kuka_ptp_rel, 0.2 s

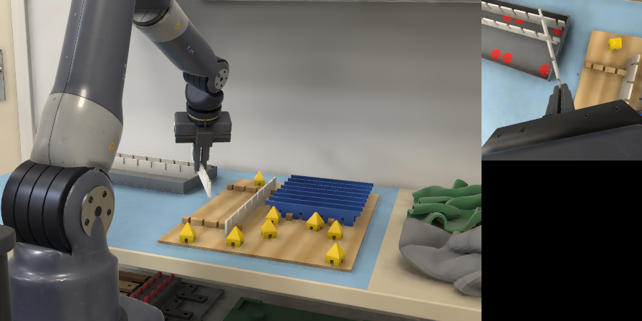R joints 4 28 92 21 41 -47, 558 16 877, 36 20 -91, 49 -87 0, 3. Torso joints 382. Base. Camera -534 -448 1171, 92 31 -23, 33 -94 2

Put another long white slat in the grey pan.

PTP_REL {A1 -1.86, A2 1.73, A3 -2.64, A4 1.56, A5 1.94, A6 -4.96}
GRIP(0.2)
